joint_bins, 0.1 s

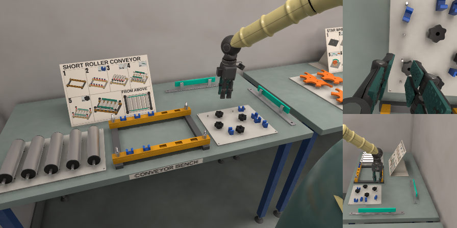R joints 133 28 19 91 -42 -53 -44, 818 -325 119, 0 0 -100, -91 40 0, 30. Torso joints 604. Base. Camera 67 340 659, 74 -37 -56, -45 -89 -2

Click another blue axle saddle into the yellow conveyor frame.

131 135 123 130 126 130 125 69 128 128 128 128
